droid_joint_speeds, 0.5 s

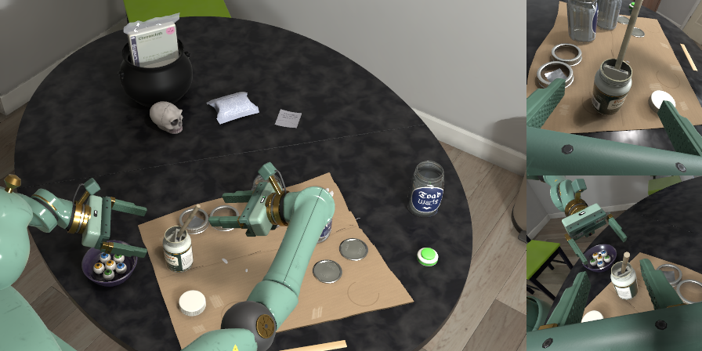R joints 82 8 -42 36 147 -113 134, 627 -22 227, -25 89 -37, 96 27 0, 60. L joints 59 61 -70 117 49 -23 -152, 545 147 122, 62 -66 -43, -73 -68 0, 110. Torso joints 246. Camera -164 -724 1354, 57 43 -70, 60 -80 -1

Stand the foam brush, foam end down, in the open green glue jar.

done
